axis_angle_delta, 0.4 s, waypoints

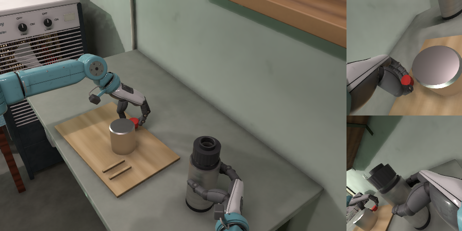R 622 47 104, 1 98 -17, 100 -1 1, 64, tips 15 9 124, 21 88 126, 4 88 125. L 650 380 43, 0 0 -100, -88 47 0, 27, tips 15 -25 124, 21 -67 125, 4 -67 125. Camera 217 -274 673, 54 58 -61, 75 -65 4

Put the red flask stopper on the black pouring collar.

right position: 0.0 0.0 0.0; rotation: 0.02 -0.98 -0.18 0.1; gripper: 5.0; thumb: 0.3 3.8 -0.8; index: -0.1 -2.4 -0.3; middle: 0.0 -1.4 -0.2
left position: 0.1 0.3 4.2; rotation: 0.11 0.99 0.04 0.1; gripper: 1.2; thumb: 0.2 -1.9 -0.5; index: -0.1 1.3 -0.4; middle: 0.0 0.5 -0.2
